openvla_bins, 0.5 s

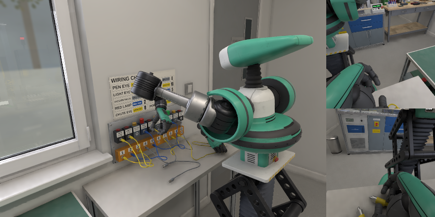R 407 284 1360, 55 76 35, 26 25 -93, 12, tips 18 28 107, 17 66 108, 7 44 74, -10 40 66, -21 39 60. L -38 127 999, -41 91 -5, -65 -26 71, 13, tips 18 -27 106, 17 -67 107, 7 -43 74, -10 -40 66, -21 -39 59. Base. Camera 666, -5 -96 -27

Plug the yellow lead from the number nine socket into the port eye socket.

128 137 129 128 128 128 31 128 128 128 128 128 128 128 128 128 128 128 128 128 128 128 128 128 128 128 128 128 34 128 128 128 128 128 128 128 128 128 128 128 128 128 128 128 128 128 128
